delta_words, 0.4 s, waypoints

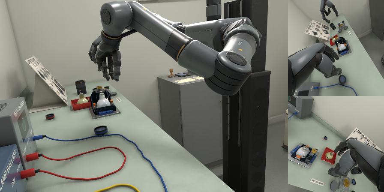R -213 93 1099, 0 100 0, -97 0 -25, 60, tips 16 8 124, 27 85 125, 6 85 124, -13 40 67. L -123 128 776, 0 100 0, 57 0 -82, 31, tips 16 -23 124, 26 -70 125, 6 -71 125, -13 -41 66. Base. Camera 322, -3 26 96, 99 10 0

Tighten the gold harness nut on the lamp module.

done
